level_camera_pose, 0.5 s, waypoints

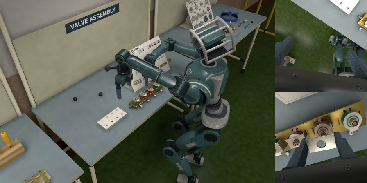R 86 1113 1366, 0 100 1, 77 -1 64, 52. L -71 851 983, 0 100 0, 39 0 92, 110. Base. Camera 2039, 0 66 75, 100 0 0
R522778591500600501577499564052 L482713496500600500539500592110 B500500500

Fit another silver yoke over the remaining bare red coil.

R525783589501600500568499573047
